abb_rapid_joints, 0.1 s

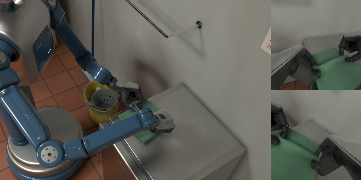R joints 52 34 -48 84 71 -69 -14, 823 -153 871, -7 6 -100, 65 76 0, 0, tips 24 53 172, 24 83 174, 9 61 97, -14 57 87, -30 56 78. L joints 23 8 -46 117 -18 -98 98, 684 -40 869, 39 -39 -83, -71 -71 0, 0, tips 24 -53 172, 24 -81 173, 9 -62 97, -14 -57 87, -30 -57 79. Torso joints 364. Camera 846 -1044 2176, -11 65 -75, 98 22 4
T_ROB_R: MoveAbsJ [52.5,33.8,-47.5,84.4,70.5,-68.6,-13.8], vmax, fine, tool0;
T_ROB_R: g_MoveTo 0.0;
T_ROB_R: Set_thumb [23.6,53.1,171.9];
T_ROB_R: Set_index [24.1,83.0,173.5];
T_ROB_R: Set_middle [8.9,61.1,96.8];
T_ROB_R: Set_ring [-13.6,56.9,87.3];
T_ROB_R: Set_little [-29.6,56.5,78.3];
T_ROB_L: MoveAbsJ [22.8,7.5,-46.0,116.9,-17.8,-98.0,97.7], vmax, fine, tool0;
T_ROB_L: g_MoveTo 0.0;
T_ROB_L: Set_thumb [24.3,-53.1,172.1];
T_ROB_L: Set_index [24.2,-81.4,173.3];
T_ROB_L: Set_middle [9.3,-61.7,97.2];
T_ROB_L: Set_ring [-14.0,-57.1,87.2];
T_ROB_L: Set_little [-29.8,-57.4,78.7];
Set_torso [363.6];

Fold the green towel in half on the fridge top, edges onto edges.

T_ROB_R: MoveAbsJ [52.2,33.8,-47.6,84.2,70.4,-68.3,-14.0], vmax, fine, tool0;
T_ROB_R: Set_thumb [23.0,55.6,172.4];
T_ROB_R: Set_index [23.6,81.0,174.0];
T_ROB_R: Set_middle [8.9,61.1,93.0];
T_ROB_R: Set_ring [-14.1,57.9,83.4];
T_ROB_R: Set_little [-29.6,57.4,75.4];
T_ROB_L: MoveAbsJ [22.7,7.6,-46.0,116.6,-17.8,-97.7,97.7], vmax, fine, tool0;
T_ROB_L: Set_thumb [22.3,-53.0,173.6];
T_ROB_L: Set_index [23.2,-81.4,174.7];
T_ROB_L: Set_middle [9.3,-61.7,93.2];
T_ROB_L: Set_ring [-14.0,-58.2,83.2];
T_ROB_L: Set_little [-29.8,-57.9,75.7];
